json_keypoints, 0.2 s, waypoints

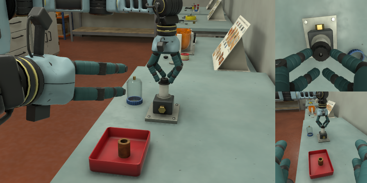R 573 -168 263, -2 97 -24, 100 2 -1, 112, tips 19 -66 131, 19 66 131, -19 66 131, -19 -66 131. L 574 294 123, 1 0 -100, -100 -9 0, 28, tips 18 22 130, 19 -22 131, -19 -10 127, -19 10 127. Base. Camera 834 -560 410, -36 86 -35, 92 38 0
{"right": {"points": [575.4, -284.4, 291.9, 506.7, -169.4, 263.9, 638.3, -166.4, 263.0], "thumb": [18.6, -65.9, 131.2], "index": [18.6, 65.7, 131.2], "middle": [-18.6, 65.7, 131.2], "ring": [-18.6, -65.7, 131.2]}, "left": {"points": [573.1, 294.7, 243.5, 549.9, 292.3, 123.3, 597.5, 296.4, 123.6], "thumb": [18.1, 21.8, 130.3], "index": [18.6, -22.1, 131.2], "middle": [-18.6, -9.7, 126.7], "ring": [-18.6, 9.7, 126.7]}, "base": [0.0, 0.0, 0.000]}

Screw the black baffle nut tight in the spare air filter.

{"right": {"points": [575.5, -284.1, 292.1, 506.7, -169.1, 264.2, 638.4, -166.1, 262.9]}, "left": {"points": [563.1, 291.0, 242.8, 540.5, 272.1, 123.0, 585.2, 308.8, 122.7], "thumb": [18.1, 27.6, 131.2], "index": [18.6, -26.8, 131.2], "middle": [-18.6, -24.2, 130.9], "ring": [-18.6, 24.2, 130.9]}}
